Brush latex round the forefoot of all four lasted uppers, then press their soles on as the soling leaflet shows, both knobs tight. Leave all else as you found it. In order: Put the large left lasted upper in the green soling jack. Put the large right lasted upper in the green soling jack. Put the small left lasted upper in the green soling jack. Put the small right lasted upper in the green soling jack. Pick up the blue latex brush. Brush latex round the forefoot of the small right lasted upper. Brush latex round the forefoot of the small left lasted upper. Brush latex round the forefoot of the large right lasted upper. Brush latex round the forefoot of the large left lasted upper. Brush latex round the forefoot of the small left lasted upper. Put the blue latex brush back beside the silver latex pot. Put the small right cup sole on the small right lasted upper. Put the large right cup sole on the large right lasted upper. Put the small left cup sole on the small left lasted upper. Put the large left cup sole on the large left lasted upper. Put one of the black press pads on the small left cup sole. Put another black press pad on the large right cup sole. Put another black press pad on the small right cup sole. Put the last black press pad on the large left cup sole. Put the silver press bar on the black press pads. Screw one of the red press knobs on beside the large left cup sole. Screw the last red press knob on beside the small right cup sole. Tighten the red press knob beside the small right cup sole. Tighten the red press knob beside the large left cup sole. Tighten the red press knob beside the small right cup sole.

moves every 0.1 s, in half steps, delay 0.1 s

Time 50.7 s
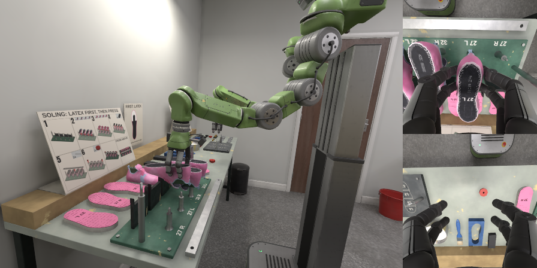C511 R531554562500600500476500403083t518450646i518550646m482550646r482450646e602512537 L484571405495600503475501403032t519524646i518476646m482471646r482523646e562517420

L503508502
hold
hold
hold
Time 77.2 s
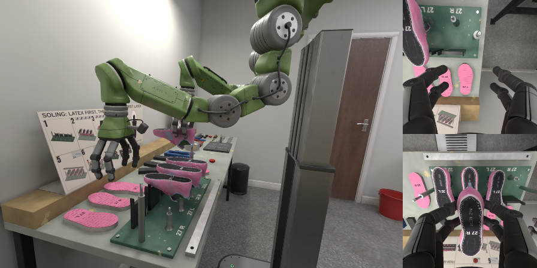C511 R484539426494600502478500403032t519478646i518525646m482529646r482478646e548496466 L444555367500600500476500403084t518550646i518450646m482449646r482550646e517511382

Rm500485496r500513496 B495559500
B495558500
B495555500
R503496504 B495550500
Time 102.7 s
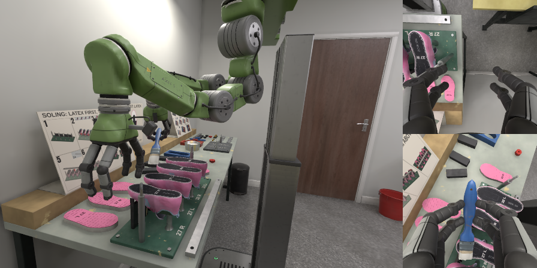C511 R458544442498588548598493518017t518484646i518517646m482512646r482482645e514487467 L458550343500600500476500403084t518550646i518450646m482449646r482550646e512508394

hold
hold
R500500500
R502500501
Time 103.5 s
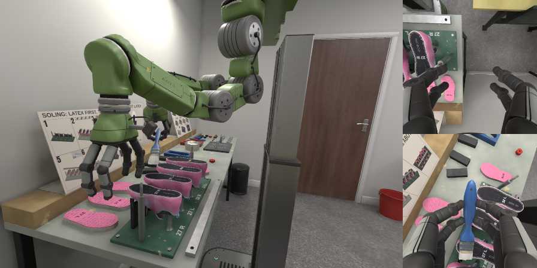C511 R457544442498588547598493518017t518484646i518517646m482512646r482482645e514488466 L458550343500600500476500403084t518550646i518450646m482449646r482550646e512508394

B493524500
B490536500
B488544500
B487546500
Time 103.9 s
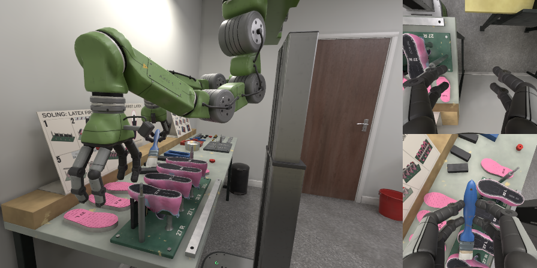C511 R458544429498588547598493518017t518484646i518517646m482512646r482482645e514488453 L458550330500600500476500403084t518550646i518450646m482449646r482550646e512508380

B488543500
B490535500
B493524500
hold
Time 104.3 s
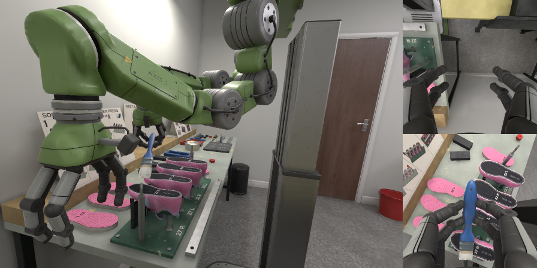C511 R458544411498588548598493518017t518484646i518517646m482512646r482482645e515488438 L459551312500600501476501403084t518550646i518450646m482449646r482550646e513508365

hold
hold
hold
hold
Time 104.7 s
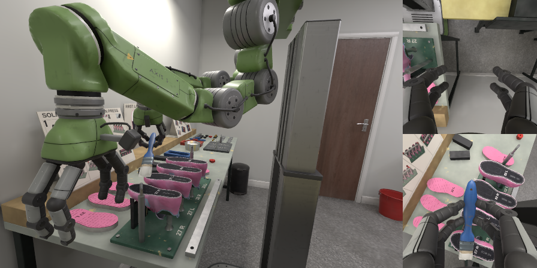C511 R458544414498588547598493518017t518484646i518517646m482512646r482482645e515488438 L459549315500600500476500403084t518550646i518450646m482449646r482550646e513508365

hold
hold
hold
hold
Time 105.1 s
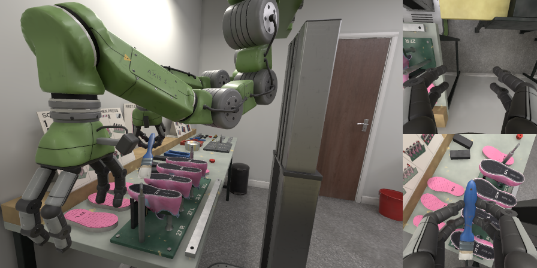C511 R458544411498588548598493518017t518484646i518517646m482512646r482482645e515488437 L459550313500600501476501403084t518550646i518450646m482449646r482550646e513508364

hold
hold
R506530501
R513560498
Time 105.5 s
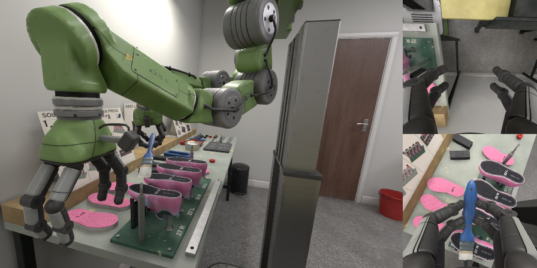C511 R458546412498588547598493518017t518484646i518517646m482512646r482482645e515489437 L459550314500600500476500403084t518550646i518450646m482449646r482550646e513508365

R519570499501500498500
R517552498
R503532502
R490514506497500501500
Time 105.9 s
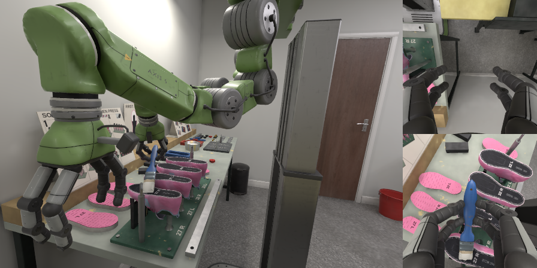C511 R460557412499588548598492517017t518484646i518517646m482512646r482482645e515495437 L459550313500600500476500403084t518550646i518450646m482449646r482550646e513508365

R482504508
R480500507
R481500505
R481500505
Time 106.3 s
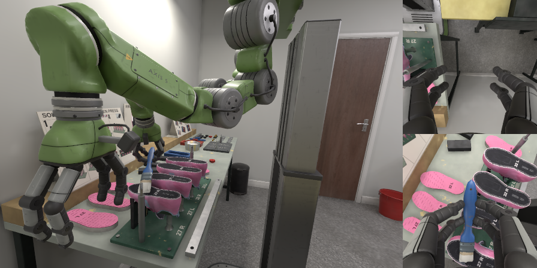C511 R456558413499589546598492518017t518484646i518517646m482512646r482482645e513495437 L459550314500600500476500403084t518550646i518450646m482449646r482550646e513508365

R482500508
R483498509
R484498512
R484498512
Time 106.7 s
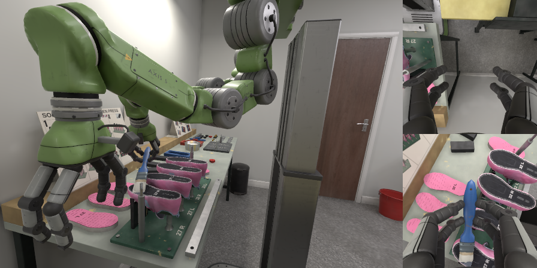C511 R452558414499589546598492518017t518484646i518517646m482512646r482482645e510494437 L459550313500600500476500403084t518550646i518450646m482449646r482550646e513508365

R486500513
R488498514
R490498517
R494500519
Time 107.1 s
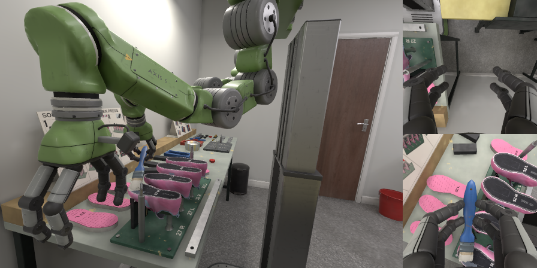C511 R449558416499589546598492518017t518484646i518517646m482512646r482482645e508494438 L459550314500600500476500403084t518550646i518450646m482449646r482550646e513508365

R497500521
R501498523
R505498524
R512500523
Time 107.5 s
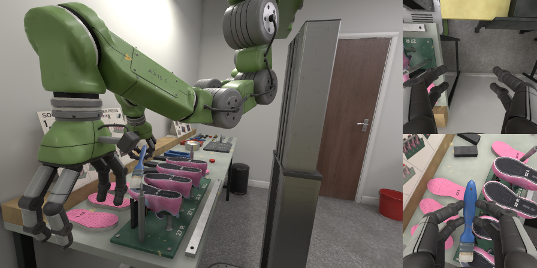C511 R448558421499589546598492518017t518484646i518517646m482512646r482482645e509496440 L459550314500600500476500403084t518550646i518450646m482449646r482550646e513508365

R520500518
R524500514
R527500508
R530500503
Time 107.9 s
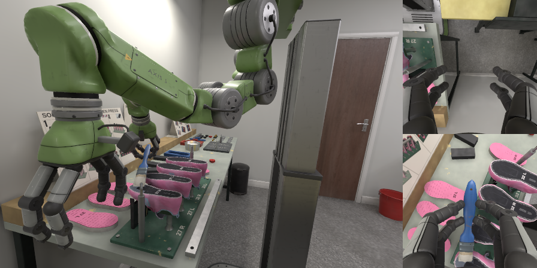C511 R452558423498589546598493517017t518484646i518517646m482512646r482482645e513498443 L459550314500600500476500403084t518550646i518450646m482449646r482550646e513508365

R530500499
R531500494
R527500492
R527498492
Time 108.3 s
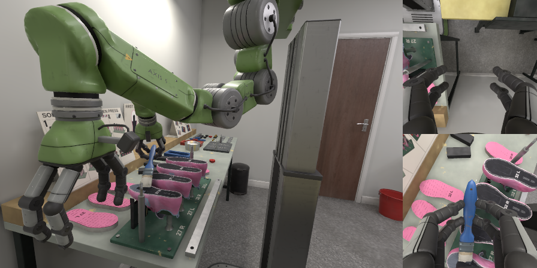C511 R457558422498589546598493517017t518484646i518517646m482512646r482482645e517499444 L459550314500600500476500403084t518550646i518450646m482449646r482550646e513508365

R527500492
R527498492
R521490496
R513478498
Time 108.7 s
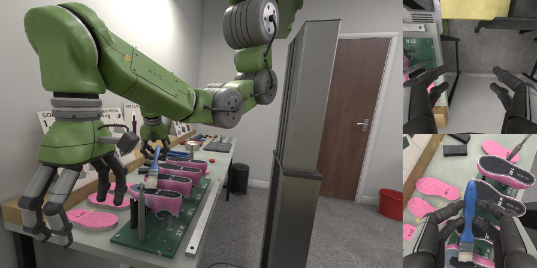C511 R462557420498589546598493517017t518484646i518517646m482512646r482482645e520499444 L459550314500600500476500403084t518550646i518450646m482449646r482550646e513508365

R499466502t501528485r499535482
R491458504
R494470503
hold
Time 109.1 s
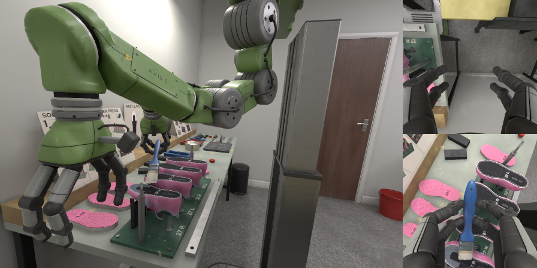C511 R461551420498588547598492518017t519484646i518517646m482512646r482482646e519495444 L459550314500600500476500403084t518550646i518450646m482449646r482550646e513508365

hold
R502498501
hold
R503498506
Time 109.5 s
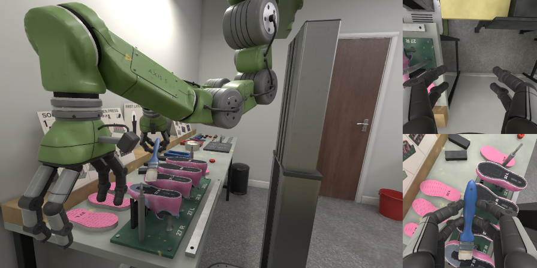C511 R461551420499588547598492517017t519484646i518517646m482512646r482482646e519494444 L459550314500600500476500403084t518550646i518450646m482449646r482550646e513508365

R508498534500504500500
R515498568500508500500
R521500603500512500500e534506562 Le498502499
R524500626502514501500
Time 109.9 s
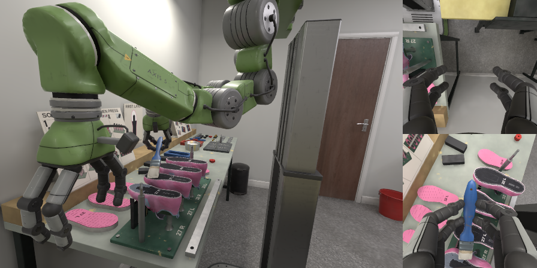C511 R463551432501588547599492513017t519484646i518517646m482512646r482482646e523496452 L459550313500600500476500403084t518550646i518450646m482449646r482550646e513508365

R526500638502516501500
R527500641503516499500
R527498641503516499500e545526564
R526498638503516499500e542532556 Le498502499
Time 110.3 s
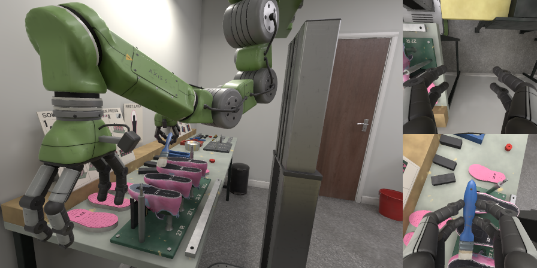C511 R468551460505588546600493502017t519484646i518517646m482512646r482482646e533500467 L459550314500600500476500403084t518550646i518450646m482449646r482550646e513509364

R525500640503516499500
R526498643504516500500
R526500643504516500500
R524500642503516499500
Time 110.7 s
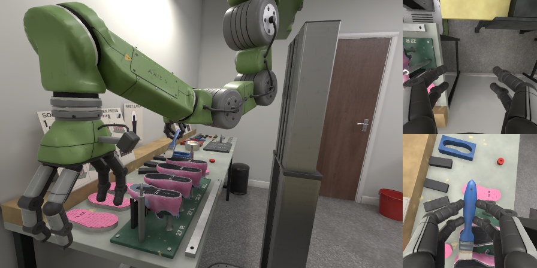C511 R473551489510588546599493491017t519484646i518517646m482512646r482482646e541505476 L459550314500600500476500403084t518550646i518450646m482449646r482550646e513509364

R509502640502516501500
R494502639503516502500
R493504640504514500500
R506506641504514500500
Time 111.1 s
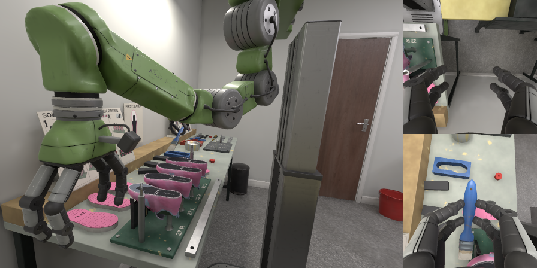C511 R473551517516588545598493480017t519484646i518517646m482512646r482482646e539510481 L459550314500600500476500403084t518550646i518450646m482449646r482550646e513509364

R526506638503514502500
R544506634503514502500
R554506633503514502500
R556506634503514502500
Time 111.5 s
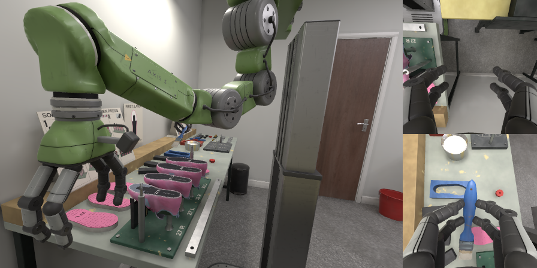C511 R480553544520588544595493469017t519484646i518517646m482512646r482482646e537513487 L459550314500600500476500403084t518550646i518450646m482449646r482550646e513509364

R545506637502516501500
R533508638503516499500
R527508641504514500500
R525508640504514500500
